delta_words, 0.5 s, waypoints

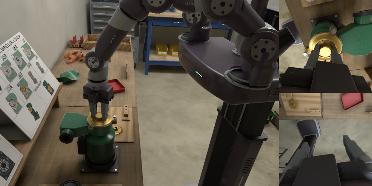R 20 341 1124, 0 100 0, -23 0 97, 94. L -116 514 704, 1 100 0, -95 1 31, 33. Base. Camera 732, 3 50 86, 100 -6 0

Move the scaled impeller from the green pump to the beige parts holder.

R right 0 L up 8 tipaway 0 close 10 B500500500
